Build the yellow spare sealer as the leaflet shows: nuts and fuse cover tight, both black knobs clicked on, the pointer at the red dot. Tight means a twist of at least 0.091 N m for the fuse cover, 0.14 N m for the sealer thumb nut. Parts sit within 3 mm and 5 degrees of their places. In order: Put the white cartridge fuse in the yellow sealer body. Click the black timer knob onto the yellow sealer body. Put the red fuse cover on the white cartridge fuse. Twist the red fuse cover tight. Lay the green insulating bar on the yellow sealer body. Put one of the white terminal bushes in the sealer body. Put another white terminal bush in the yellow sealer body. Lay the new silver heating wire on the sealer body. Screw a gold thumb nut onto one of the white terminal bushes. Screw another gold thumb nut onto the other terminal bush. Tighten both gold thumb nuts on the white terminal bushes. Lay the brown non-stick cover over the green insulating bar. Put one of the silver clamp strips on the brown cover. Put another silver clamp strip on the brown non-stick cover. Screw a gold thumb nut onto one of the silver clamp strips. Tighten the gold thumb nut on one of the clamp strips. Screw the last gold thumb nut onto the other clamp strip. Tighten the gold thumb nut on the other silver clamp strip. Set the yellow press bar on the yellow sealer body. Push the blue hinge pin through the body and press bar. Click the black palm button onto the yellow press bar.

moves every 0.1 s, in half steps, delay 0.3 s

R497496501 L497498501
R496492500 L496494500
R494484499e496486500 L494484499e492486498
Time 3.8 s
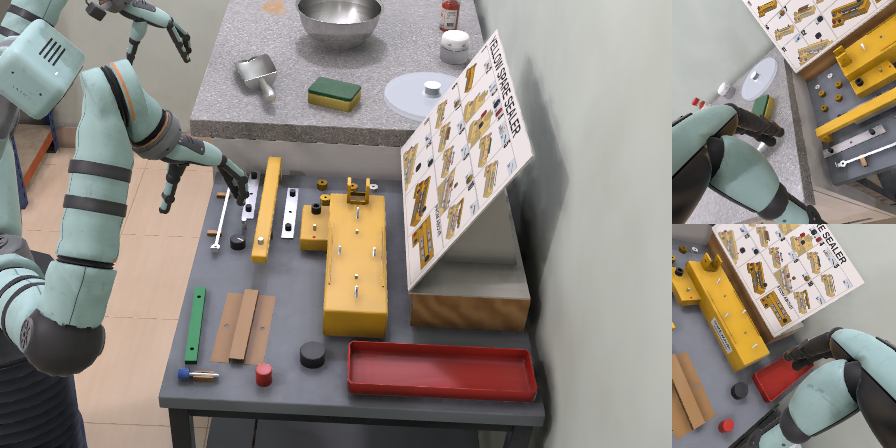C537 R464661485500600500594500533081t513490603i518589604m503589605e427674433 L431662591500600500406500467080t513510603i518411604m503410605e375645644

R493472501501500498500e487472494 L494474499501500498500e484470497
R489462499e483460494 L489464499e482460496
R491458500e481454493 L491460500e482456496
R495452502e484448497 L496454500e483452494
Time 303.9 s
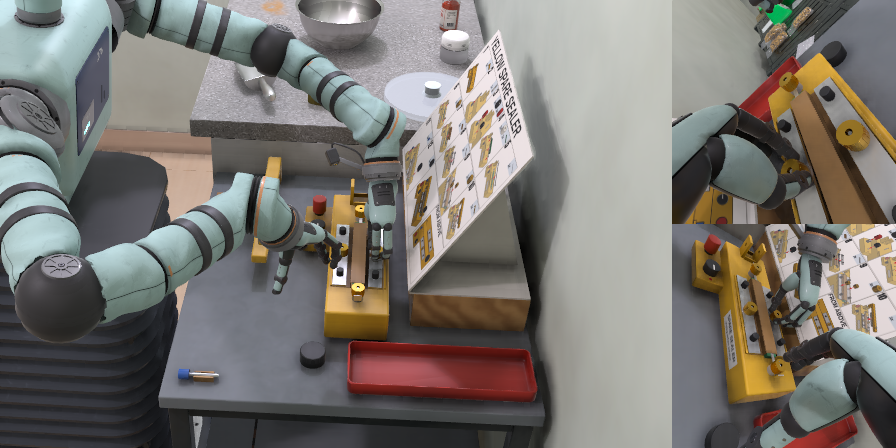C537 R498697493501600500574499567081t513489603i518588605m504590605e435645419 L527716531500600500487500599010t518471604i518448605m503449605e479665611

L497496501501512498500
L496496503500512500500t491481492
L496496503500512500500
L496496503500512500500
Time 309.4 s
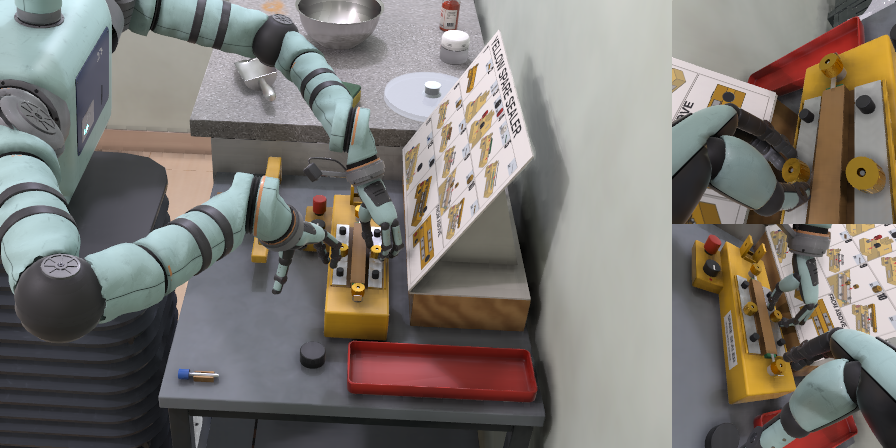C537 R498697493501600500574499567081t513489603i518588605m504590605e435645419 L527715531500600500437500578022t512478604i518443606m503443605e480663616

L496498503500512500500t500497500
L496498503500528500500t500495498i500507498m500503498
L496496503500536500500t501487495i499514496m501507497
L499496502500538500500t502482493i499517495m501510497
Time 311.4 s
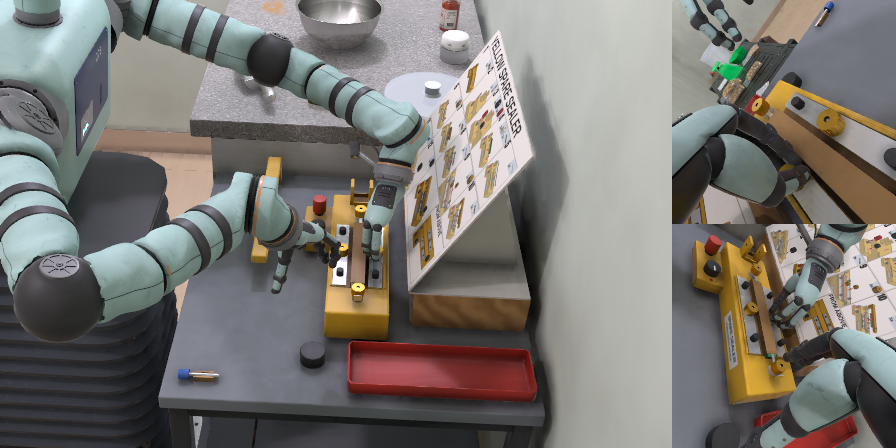C537 R497697493501600500574499567081t513489603i518588605m504590605e435645419 L526716531499600499527501596003t519467602i518454604m503448605e480665599

hold
hold
hold
L499498502500500500500
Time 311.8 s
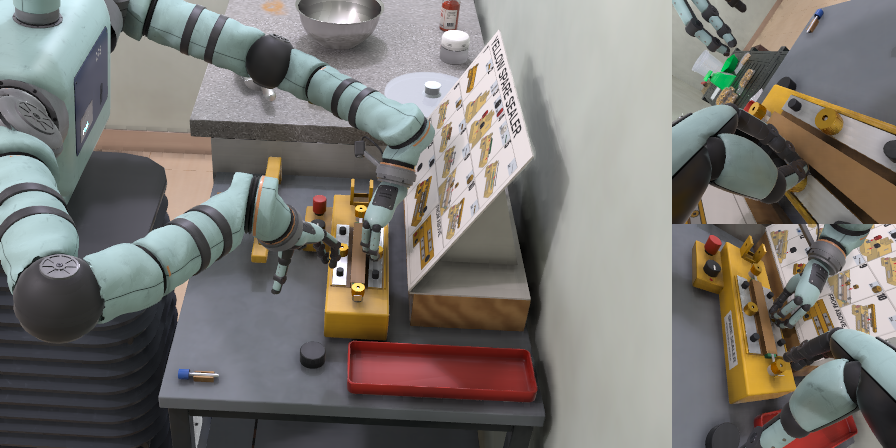C537 R497697493501600500574499567081t513489603i518588605m504590605e435645419 L526716531499600500533500594000t521463601i518455604m503449605e480664596

hold
hold
hold
hold
hold
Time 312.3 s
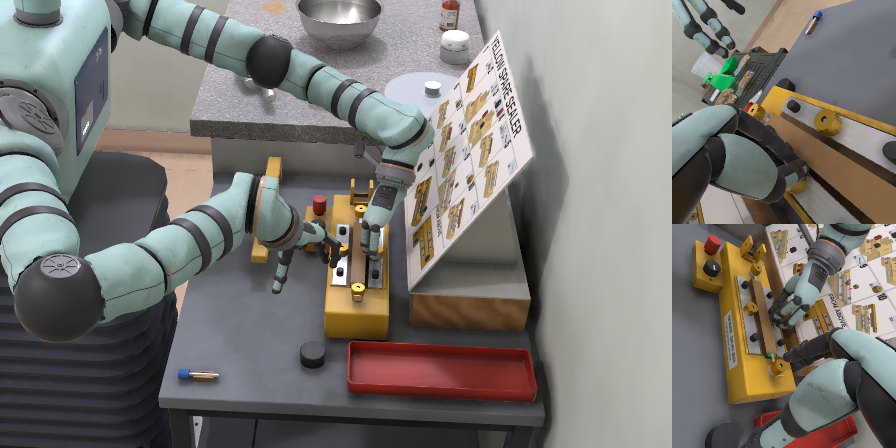C537 R498697493501600500574499567081t513489603i518588605m504590605e435645419 L526716531499600500534500594000t521463601i518455603m503450604e480664596

L506496505t497488495i499510496m501508498
L512496508500496500500t495497499i500503499m501503499
L512496508501484498500t493510502i500493501m500496500
L510496507501470498500t492516503i500489501m500493500
L508496506500464500500t491517503i500488501m500493500
L503498504500464500500t490514502i499491500
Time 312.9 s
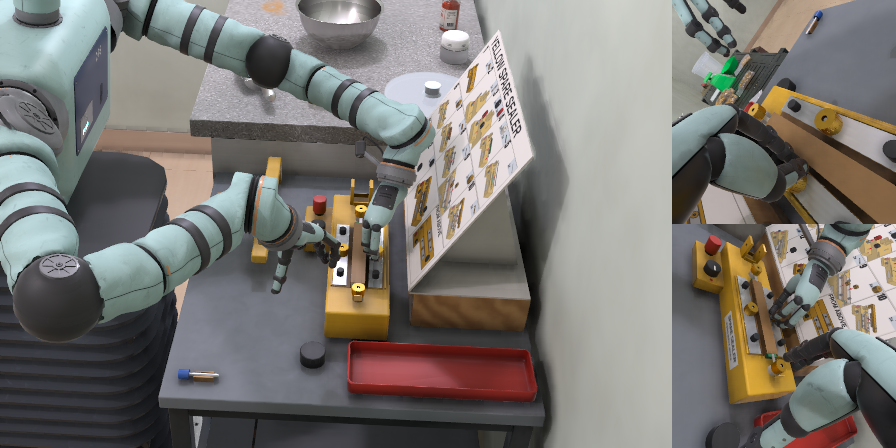C537 R497697493501600500574499567081t513489603i518588605m504590605e435645419 L526715531499600500533501594000t522463601i518454604m503449605e480664596

L496498503500466500500t496506501m500499500
L495496502500466500500t499500500i499500500
L493494501498466499500i500502500
L495496502498466499500t501498500
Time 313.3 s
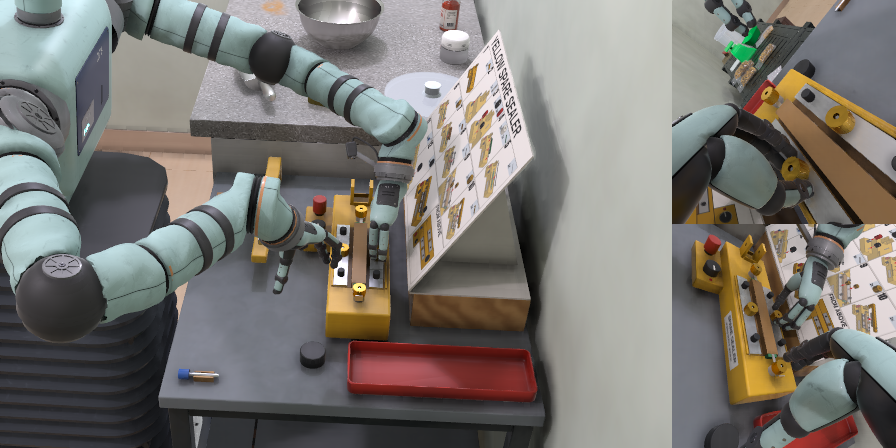C537 R498698493501600500574499567081t513489603i518588605m504590605e435645419 L528716532499600500510500599025t513479604i518442605m503442605e480665604

L498498504500468500500
L499498502500468500500e502488514
L499498502500466500500
L497496501500466500500
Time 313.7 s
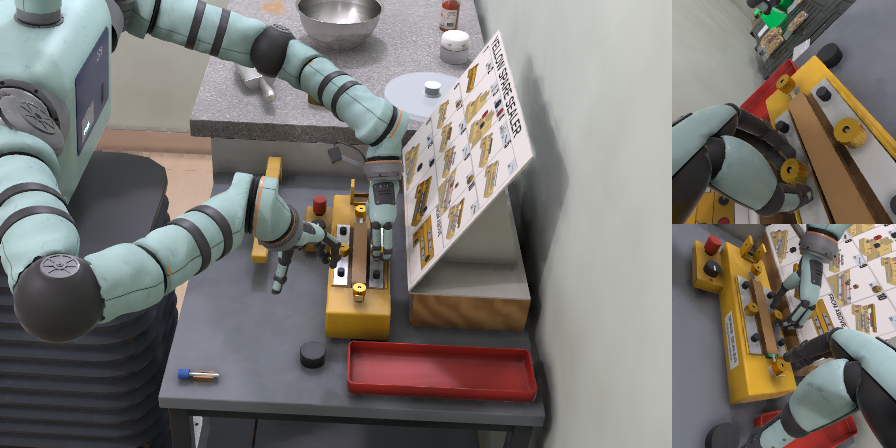C537 R498697493501600500574499567081t513489603i518588605m504590605e435645419 L527715532500600500484500599025t512480604i517442605m503442605e480665611

L497496501498468499500
L497496501500468500500
L499496502500466500500
L497496501500468500500
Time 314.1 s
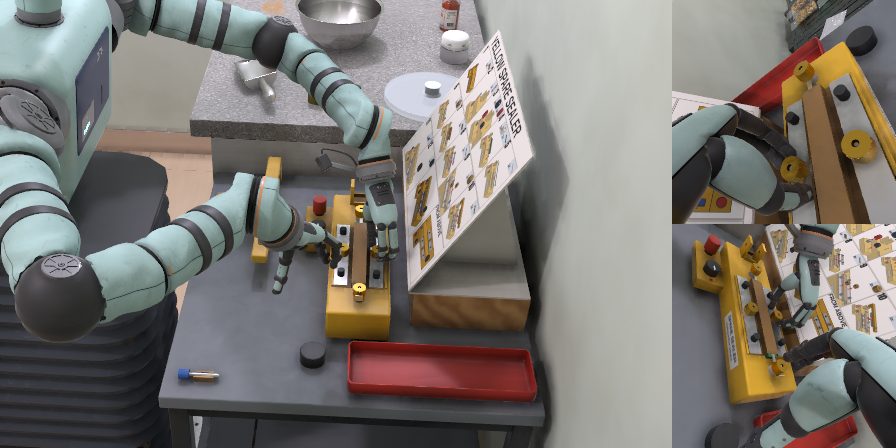C537 R498697493501600500574499567081t513489603i518588605m504590605e435645419 L527716532499600500460500591025t512479605i517442605m503442605e480663615

L497496501500480500500
Lt501500500
hold
Lt502500500
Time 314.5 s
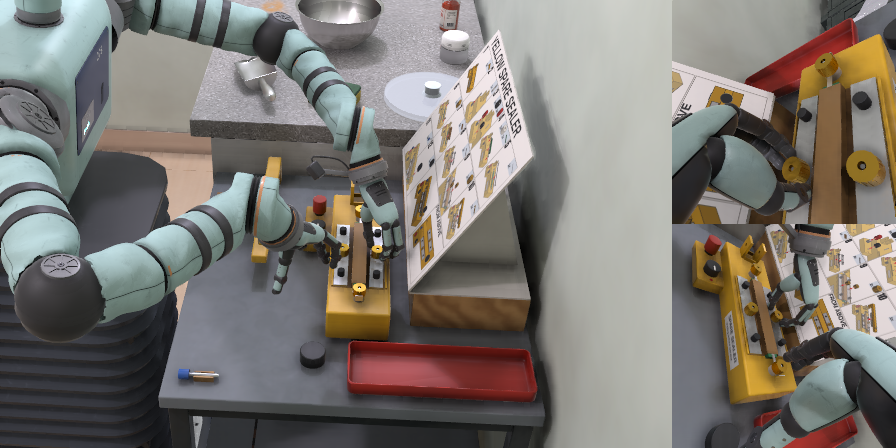C537 R498697493501600500574499567081t513489603i518588605m504590605e435645419 L527715532499600500438500579024t512479605i517442605m503442605e480661615

hold
Lt502501500
L496498503
L495498502
hold
Lt503502500
hold
Lt503503501
Lt501498501i500504500m500505500
L494496499t501497501
Lt501496500i500504500m500505500
Lt501495500i500499500m500501500
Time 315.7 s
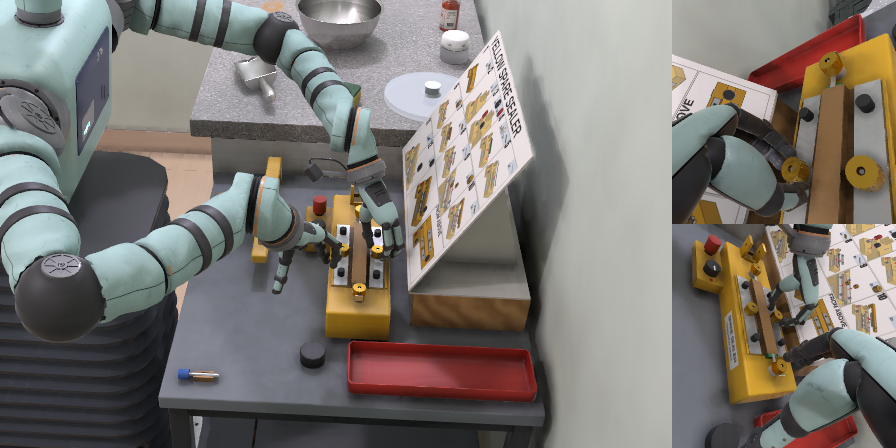C537 R498697493501600500574499567081t513489603i518588605m504590605e435645419 L527716532499600500436500577023t512478604i517442605m503442605e480661615

L496498503500508500500t501495500
L496496503500524500500t501500500i500501500m500502499
L497496501500534500500t501492497i500508498m500506498
L497498501498538499500t502484494i500513497m501509497
